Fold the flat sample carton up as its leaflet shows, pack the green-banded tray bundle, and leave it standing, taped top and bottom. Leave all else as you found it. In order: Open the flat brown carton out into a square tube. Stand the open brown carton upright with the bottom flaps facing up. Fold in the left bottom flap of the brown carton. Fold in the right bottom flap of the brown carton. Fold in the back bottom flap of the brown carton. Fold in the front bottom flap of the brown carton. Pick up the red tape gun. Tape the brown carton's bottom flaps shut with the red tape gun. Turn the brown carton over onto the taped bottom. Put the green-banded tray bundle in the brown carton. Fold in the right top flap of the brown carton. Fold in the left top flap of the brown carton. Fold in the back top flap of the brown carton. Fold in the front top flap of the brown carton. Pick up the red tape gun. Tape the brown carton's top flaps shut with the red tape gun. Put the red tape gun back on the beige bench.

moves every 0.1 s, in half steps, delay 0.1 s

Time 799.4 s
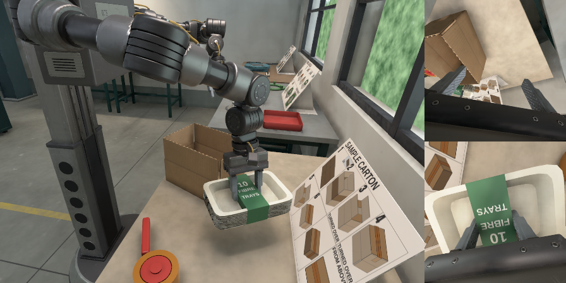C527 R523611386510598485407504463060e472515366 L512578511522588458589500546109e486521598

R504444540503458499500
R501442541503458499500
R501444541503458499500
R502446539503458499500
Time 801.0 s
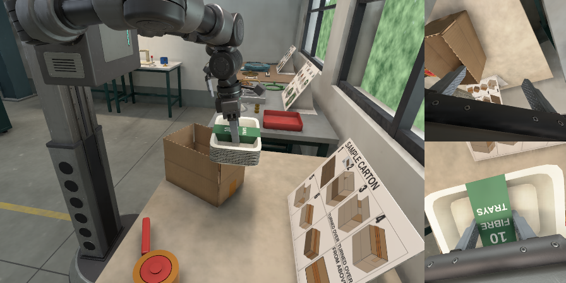C527 R516583420518598503495504400060e474495368 L512578511522588458589500546109e486521598

R468494550498458499500
R466490549498460499500
R464490548498458499500
R463492550498458499500e509486521
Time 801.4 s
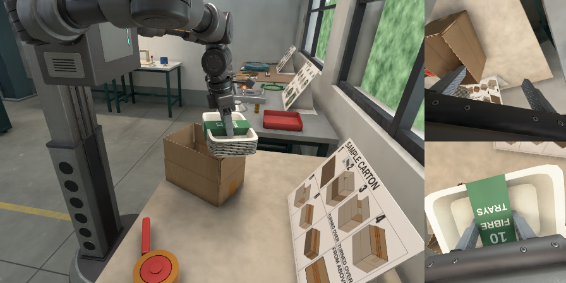C527 R509582429518598506523502403060e476494372 L512578510522588458589500546109e486521598

R466496549498458499500e510492523
R465500551498458499500e511494526
R463504550501458498500e511498528
R464502548501460498500e510498523
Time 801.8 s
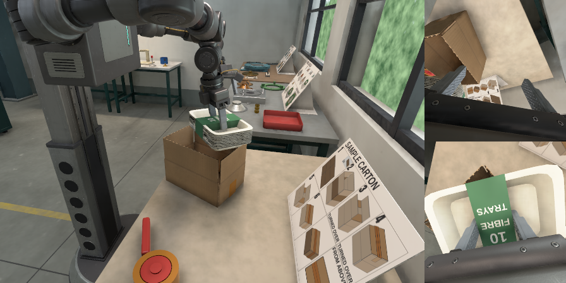C527 R502582439516598510550501413060e478492377 L512578511522588458589500546109e486521598

R462502548501460498500
R461504549501458498500
R461504551501458498500
R463502546501462498500
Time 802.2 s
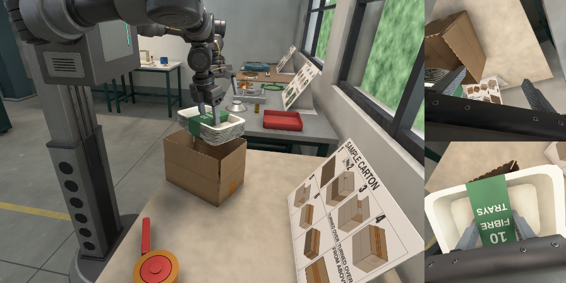C527 R495583449514598515572500431060e480493382 L512578511522588458589500546109e486521598

R475502531500474500500
R489500513
R497500501502498501500
hold
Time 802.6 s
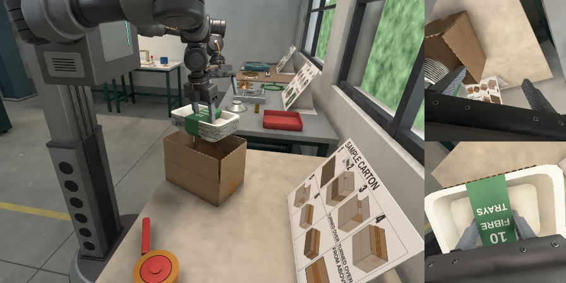C527 R492583453513598516580500439060e481494384 L512578511522588458589500546109e486521598

hold
R499524497500502500500
R497554497
R497580497
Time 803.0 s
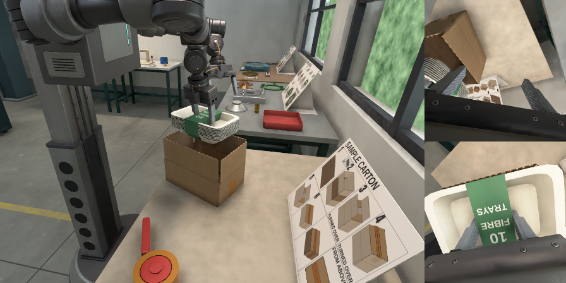C527 R492588452513598517579500439060e481498384 L512578511522588458589500546109e486521598

R498592499
R498600499e502576511
R497600501e499576513
R497600501e496574509
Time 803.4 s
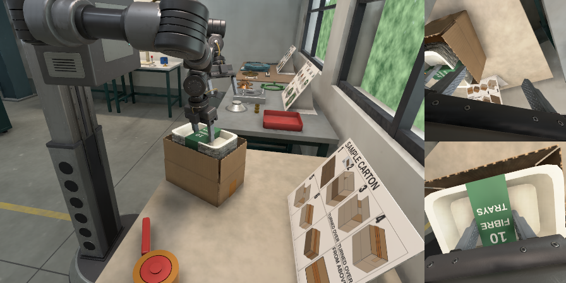C527 R492607452512598517579500439060e482512386 L512578510522588458589500546109e486521598

R497596501
R496594499
R498588499
R500578500
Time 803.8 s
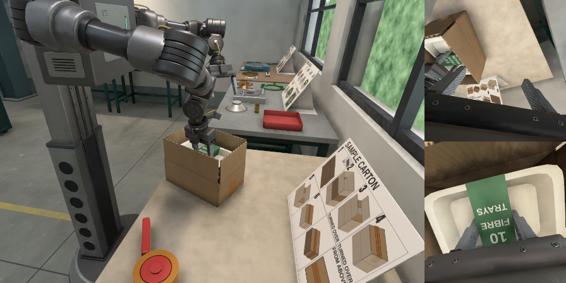C527 R491626452512598517579500439060e480527387 L512578511522588458589500546109e486521598

R502564501
R501548498
R501536498499502497523
R501520498
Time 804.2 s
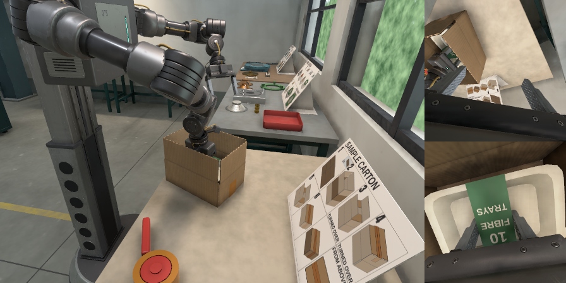C527 R492636452513598516579500438062e478535388 L512578511522588458589500546109e486521598

R500506500500500500500
hold
hold
hold
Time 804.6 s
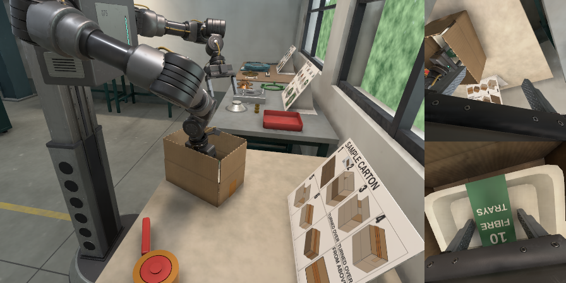C527 R492637452513598516579500438083e478535389 L512578511522588458589500546109e486521598

R500476500 L527522474491508507497
R498450499500500500508 L551546451480518514472
R500424500 L551558436472522513500
R503412499500500500518e516430493 L529554436467522508464
